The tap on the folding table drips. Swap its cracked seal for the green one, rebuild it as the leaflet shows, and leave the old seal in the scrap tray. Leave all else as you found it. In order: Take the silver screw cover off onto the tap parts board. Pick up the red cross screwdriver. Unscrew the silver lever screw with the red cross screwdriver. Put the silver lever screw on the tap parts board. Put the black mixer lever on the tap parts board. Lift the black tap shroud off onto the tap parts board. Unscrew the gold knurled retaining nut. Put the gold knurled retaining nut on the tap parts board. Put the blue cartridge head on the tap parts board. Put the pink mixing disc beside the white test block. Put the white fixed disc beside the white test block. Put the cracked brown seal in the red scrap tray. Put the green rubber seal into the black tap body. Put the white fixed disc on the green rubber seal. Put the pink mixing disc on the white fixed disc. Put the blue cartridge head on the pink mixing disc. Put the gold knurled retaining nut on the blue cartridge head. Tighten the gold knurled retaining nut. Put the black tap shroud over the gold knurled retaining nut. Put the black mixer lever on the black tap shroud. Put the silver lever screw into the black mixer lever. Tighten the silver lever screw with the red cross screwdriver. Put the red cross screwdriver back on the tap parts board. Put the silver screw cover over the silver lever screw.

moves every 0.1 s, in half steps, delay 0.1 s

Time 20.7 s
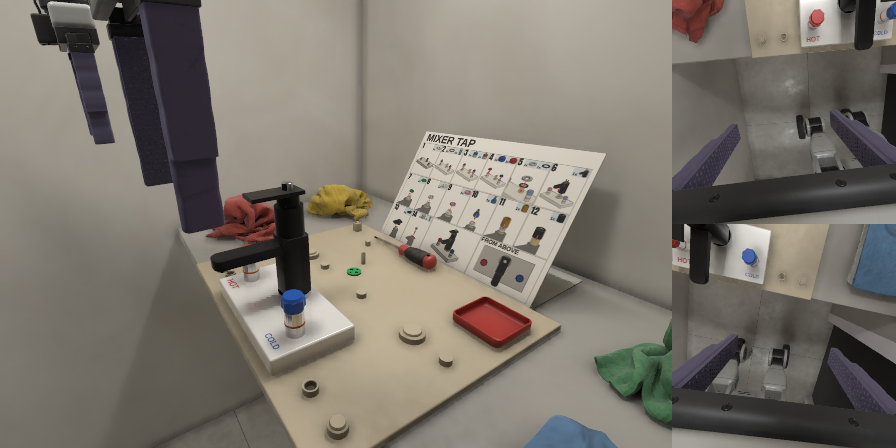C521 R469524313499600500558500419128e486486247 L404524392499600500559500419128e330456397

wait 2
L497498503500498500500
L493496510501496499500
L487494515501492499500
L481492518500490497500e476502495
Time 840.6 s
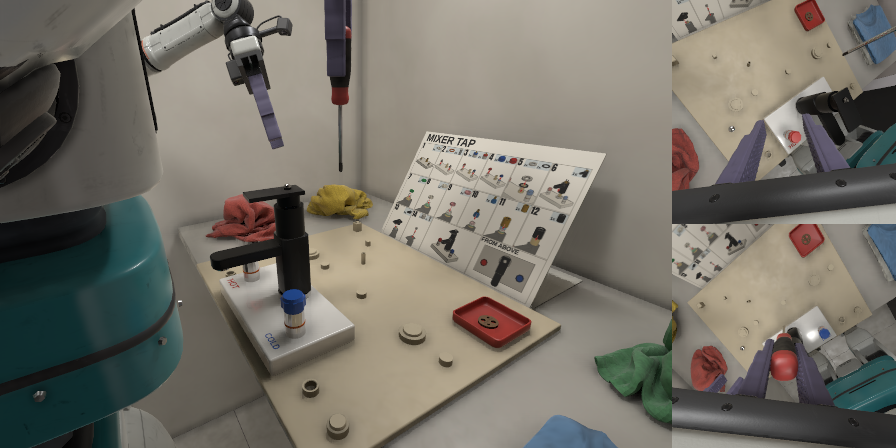C521 R501501385498600508482508402029e515453308 L470531420529590466507462408052e382497450

R524518502513466502500e533520474 L528482506502522484500
R523518503513466502500 L531486504502522484500
R523516503513468502500 L531486501503522483500
R521514505513468502500 L530486499503522483500
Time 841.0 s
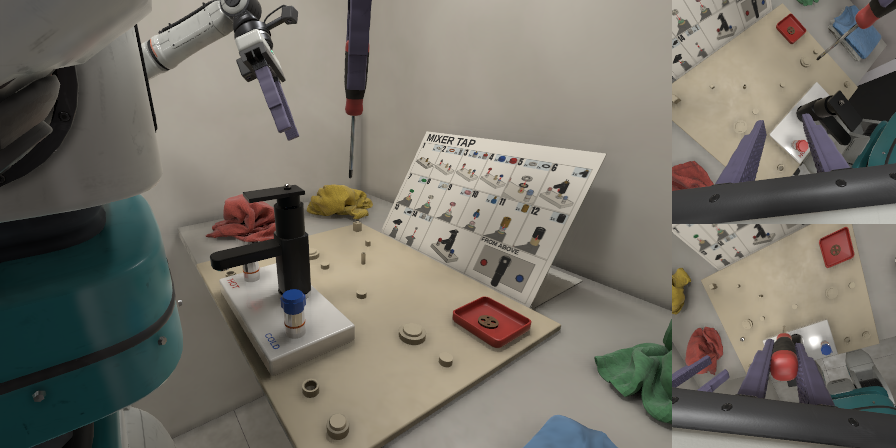C521 R506505385494598517507517402029e522457302 L477527422533586462486464408052e385497451

R520514506511468500500 L531486495503524483500
R518516505513468499500 L534488492505524485500
R520518503514468500500 L533492488503522486500
R523522503515468505500 L531492484502522484500
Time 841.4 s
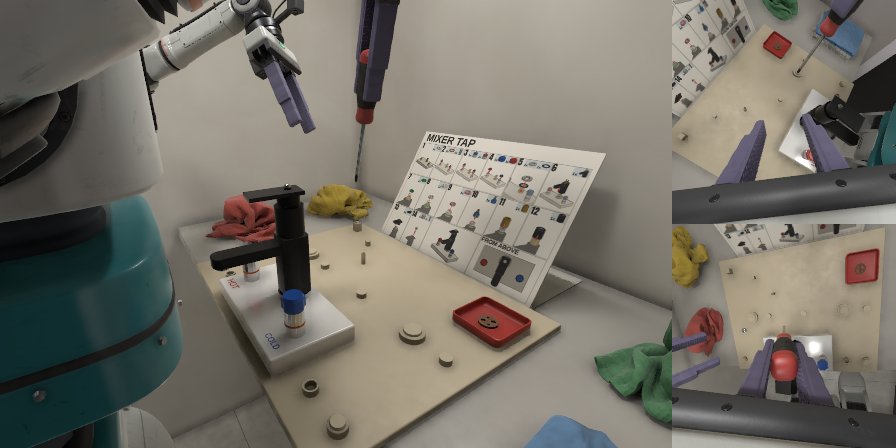C521 R511508386488596524531527409029e528463298 L484524421536583458465470411052e391498452

R518532505520474506500 L531492484503522483500
R515544507524482510500 L534492484503522483500e524500502
R515548507527488513500 L533492485502524484500e525496501
R514550506527496516500e529564450 L530492485502524484500e525500501
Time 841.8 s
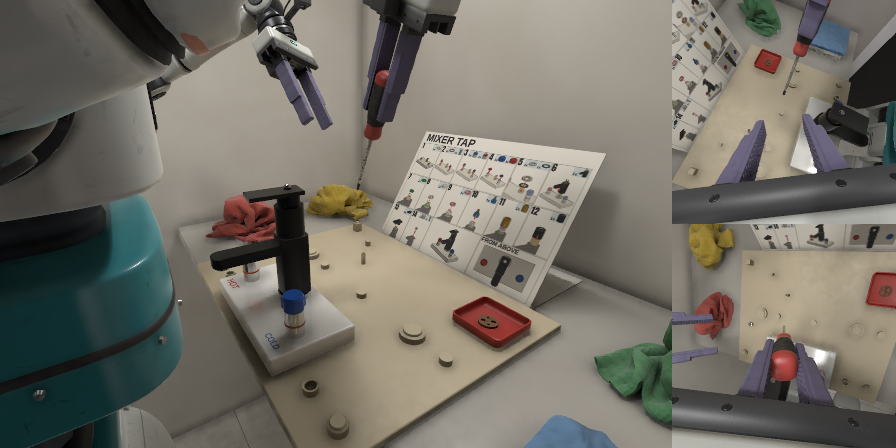C521 R515515387478591535547542422029e535473292 L491522417539579453447477418052e397498453

R510546507522500515500 L530490485503522483500
R507540504521500513500 L529492484503522483500
R503536503518500510500 L529494484503522483500
R506532500515500510500 L530492482502522484500
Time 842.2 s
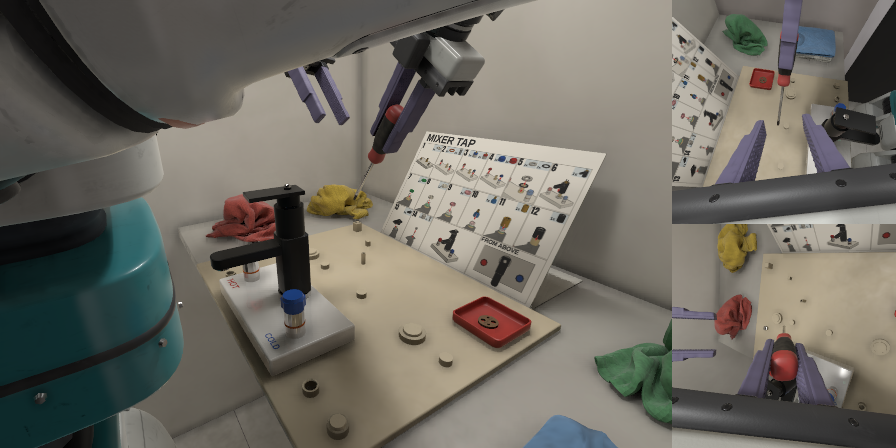C521 R518526389467580550543560432029e541487282 L498520414539576447431486429052e403498453

R504524502511500509500 L532494481502522484500
R503518503508500506500 L533498480503522486500
R503514500507500504500 L532514470503516489500
R503512500506500503500 L531530460502510493500
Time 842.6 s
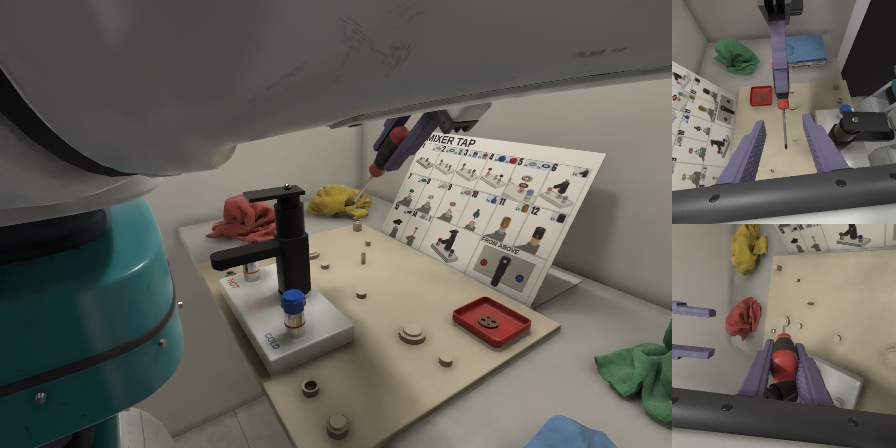C521 R519532389463573558539569438029e542495277 L506519410538572442418496442052e411500452

R501508499504500502500 L528540457
L523542461
L519542465
L519540468
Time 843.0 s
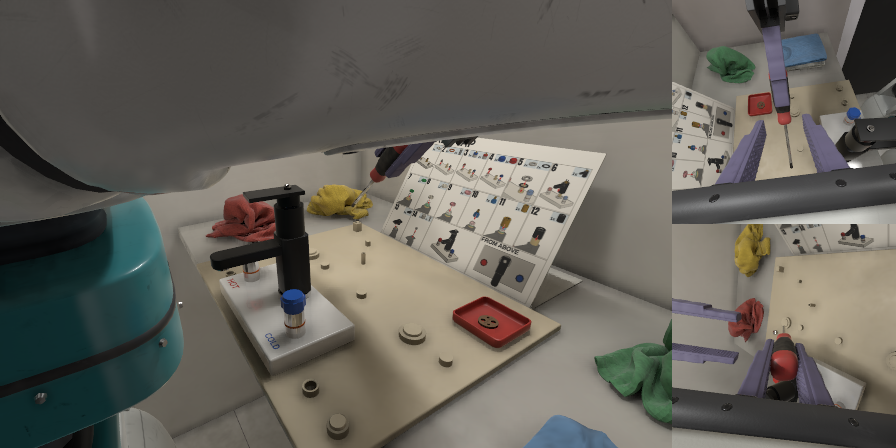C521 R519534389462570560538571441029e542497275 L512527401537572441416499446052e417504451

L519536471e513508496
L518532475
L513526479
L510524482
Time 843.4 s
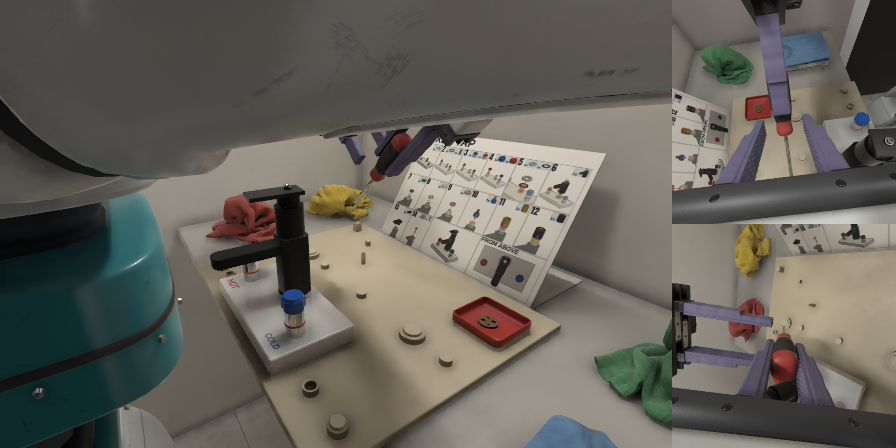C521 R519533389462570560538571441029e542497275 L516535394537572441416499446052e420506450

R500498500 L510518485
L509512489
L507508493
L506508494
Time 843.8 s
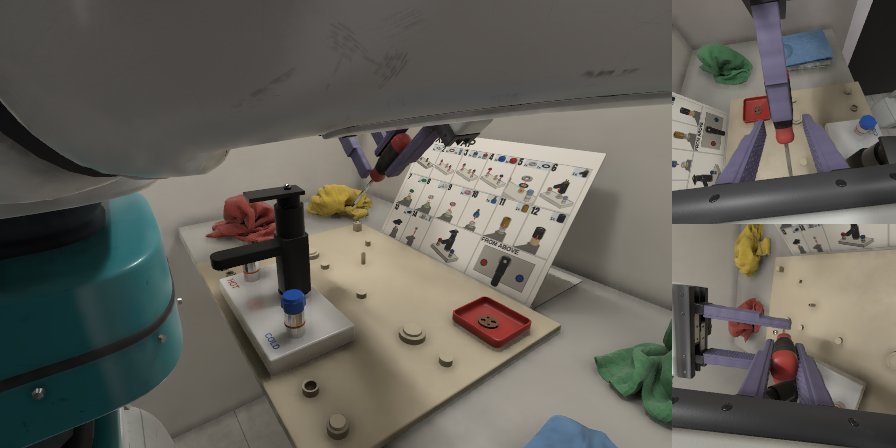C521 R519534389462570560538571440029e542497275 L518540391537572441416499446052e422508449

hold
hold
hold
L500500500501500499460
L500500500500500500460
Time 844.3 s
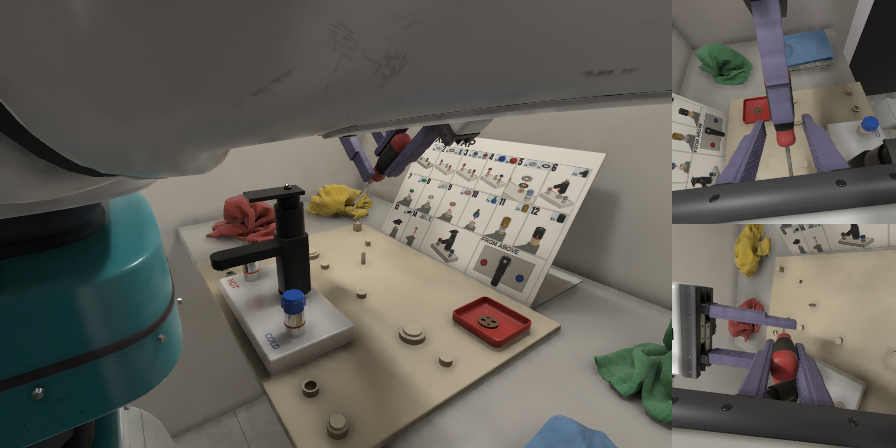C521 R519533389462570560538571441029e542497275 L519541390537571441416499446052e423508449

L500500500500500500460
L500500500500500500460
L500500500500500500470
hold
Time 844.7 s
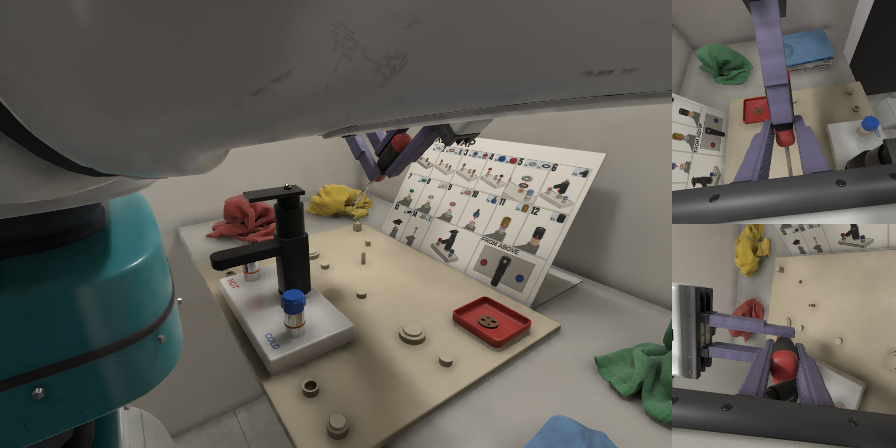C521 R519534389462570560538571440029e542497275 L519541390537572441416499446028e423509449

hold
hold
hold
hold
R500500500500500500527
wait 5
